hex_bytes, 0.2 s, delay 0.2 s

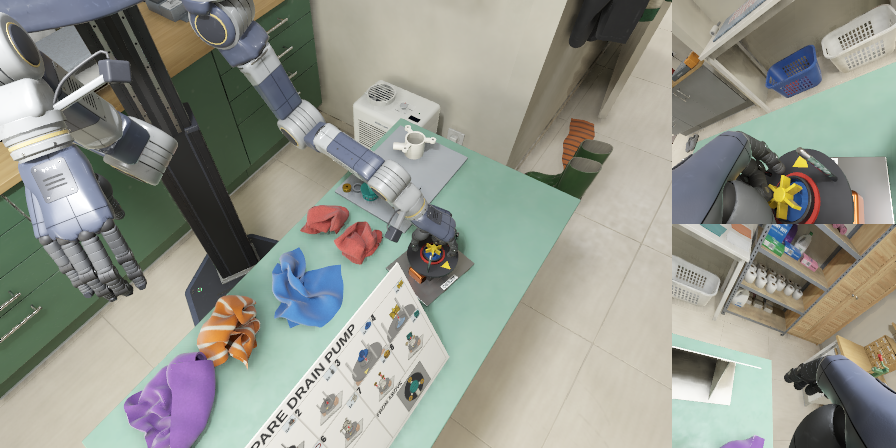R -296 439 284, 0 100 0, 44 0 -90, 96, tips 15 -12 123, 21 106 124, 4 106 125, -13 107 122, -28 104 102. L 165 885 525, 0 100 0, -97 0 25, 43, tips 15 -7 125, 15 -87 126, 6 -43 74, -10 -41 64, -21 -39 59. Base. Camera 966, -6 82 57, 100 7 0

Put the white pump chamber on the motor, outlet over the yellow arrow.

8008008008008008000008008008008008008008008008008008008008008008008007FD7668008008007FA80081D8008007E2800800800800800800800800800800800800800
